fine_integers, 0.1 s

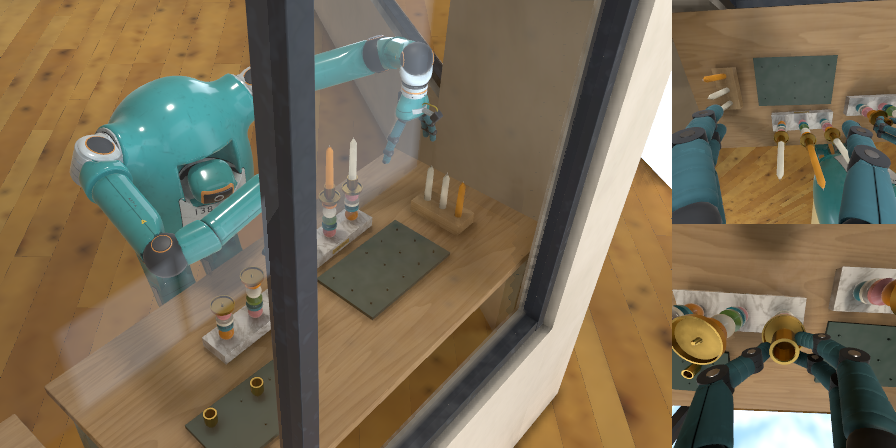R 356 33 181, 0 0 -100, -21 98 0, 20, tips 0 -20 145, 12 20 146, -12 15 146. L 445 367 394, 0 0 -100, 0 -100 0, 126, tips 0 75 145, 12 -74 147, -12 -74 147. Base. Camera 1395 -741 1432, -55 50 -67, 67 74 1
35599,3342,18083,-3272,31204,-36,2024,0,-2032,14507,1152,1952,14609,-1152,1452,14599,44541,36715,39398,31388,0,-16,12610,0,7514,14544,1151,-7408,14653,-1152,-7408,14654,0,0,0

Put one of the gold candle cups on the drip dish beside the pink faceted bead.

35474,3271,18083,2196,31303,-47,567,0,-1305,14317,1151,1304,14432,-1151,968,14423,44510,36678,39419,31392,-2,-13,12610,0,7514,14544,1152,-7408,14653,-1151,-7408,14653,-6,-17,-4
